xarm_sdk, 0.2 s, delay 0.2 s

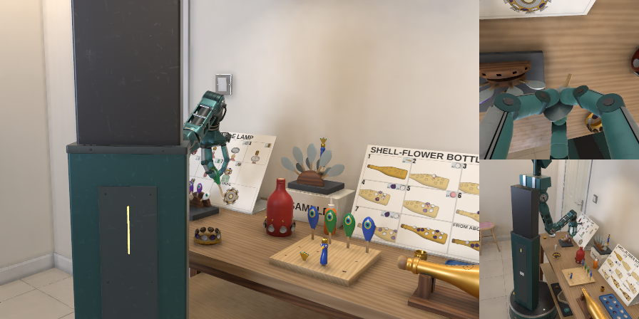R 405 -178 149, -17 -14 -98, -94 -29 20, 6, tips 0 -9 150, 9 5 150, -12 7 153. Base. Camera -1009 -168 424, 99 -6 -16, -6 -100 2
arm.set_servo_cartesian([404.7, -178.2, 148.8, 168.3, -4.7, -71.9])
arm.set_gripper_position(32)
arm.move_thumb(0.0, -9.1, 150.4)
arm.move_index(8.6, 5.0, 150.1)
arm.move_middle(-12.4, 7.2, 153.0)
base.move(0.0, 0.0, 0.0)

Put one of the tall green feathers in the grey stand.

arm.set_servo_cartesian([478.2, -135.1, 142.7, 160.1, -9.2, -71.4])
arm.set_gripper_position(0)
arm.move_thumb(-2.0, -0.9, 145.7)
arm.move_index(-2.4, 8.0, 146.1)
arm.move_middle(11.5, -9.8, 135.1)
base.move(-0.1, 0.0, 0.0)
